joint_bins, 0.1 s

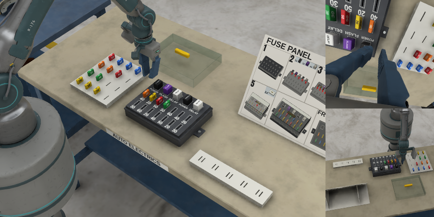R joints 20 41 107 1 33 -11, 526 -182 106, -1 2 -100, 19 98 1, 19. Torso joints 305. Base. Camera -552 -984 1221, 59 41 -70, 50 -86 -8

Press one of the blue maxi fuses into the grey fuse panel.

120 130 124 126 129 138 53 128 128 128 128
